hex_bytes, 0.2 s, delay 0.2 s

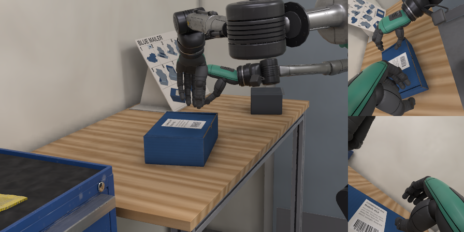R 49 332 1431, -68 72 15, -70 -70 16, 41, tips 15 18 124, 21 74 125, 4 74 125, -12 75 122, -28 77 109. L 53 305 1237, -1 99 -14, -6 -14 -99, 26, tips 15 -26 124, 21 -67 125, 4 -67 125, -13 -68 122, -28 -70 109. Base. Camera 484, -1 26 96, 100 3 0

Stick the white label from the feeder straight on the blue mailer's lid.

78971A6D07AF8027FF93E800800800800800800800800800800800800800800800800800800800800800BA9800800800800800800800800800800800800800800800800800800
